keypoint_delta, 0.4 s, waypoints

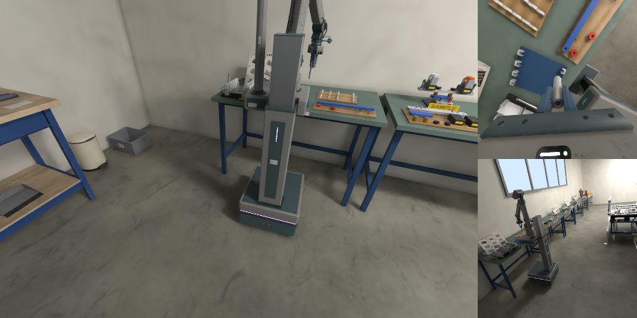R 493 296 1541, 0 100 0, 25 0 -97, 19. Base. Camera 569, 0 57 82, 100 0 0

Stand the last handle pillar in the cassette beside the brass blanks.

R371497574511500484488500520 B500500500
